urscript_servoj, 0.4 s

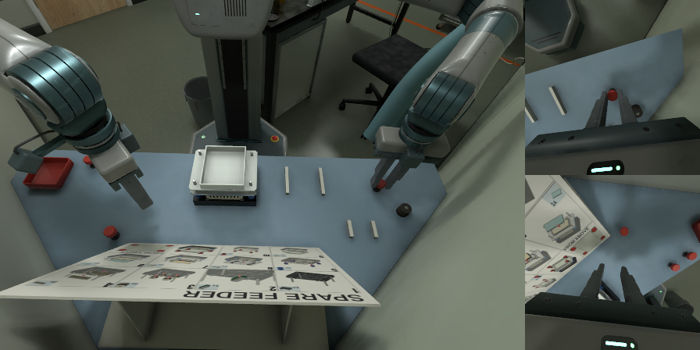R joints 101 26 -102 88 -80 83 -72, 661 -119 114, -1 0 -100, -74 -67 0, 39. L joints 90 64 -97 104 -92 83 33, 565 424 33, 0 0 -100, 12 99 0, 23. Torso joints 624. Base. Camera 921 121 578, -56 1 -83, -1 100 2
servoj([1.7592, 0.4513, -1.7739, 1.5330, -1.3922, 1.4543, -1.2494]) # right
rq_move(178) # right
servoj([1.5710, 1.1242, -1.6918, 1.8201, -1.6052, 1.4550, 0.5740]) # left
rq_move(209) # left
set_torso([0.624])
set_base([0.000, 0.000, 0.0000])

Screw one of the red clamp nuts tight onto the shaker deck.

servoj([1.6881, 0.5292, -1.7770, 1.3999, -1.4497, 1.4410, -1.7648]) # right
rq_move(177) # right
servoj([1.6673, 1.0920, -1.6930, 1.8757, -1.5421, 1.5227, 0.7633]) # left
rq_move(255) # left
set_torso([0.623])
set_base([0.000, 0.000, 0.0001])
